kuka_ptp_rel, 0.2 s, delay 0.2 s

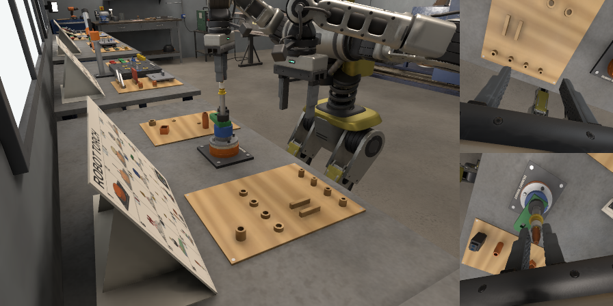R joints 127 10 -115 88 -52 77 114, 421 -2 1034, 0 0 -100, 74 67 0, 18. L joints 101 68 -84 117 102 -103 -120, 371 287 1010, 0 0 -100, 17 -99 0, 70. Torso joints 369. Base. Camera 814 836 1236, -40 -81 -44, -89 45 -2

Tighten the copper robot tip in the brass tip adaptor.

R: PTP_REL {A1 -3.12, A2 1.02, A3 3.96, A4 -0.16, A5 -3.49, A6 2.83, A7 -23.98}
L: PTP_REL {A1 -0.01, A2 -0.05, A3 -0.01, A4 -0.04, A5 -0.01, A6 0.00, A7 0.01}
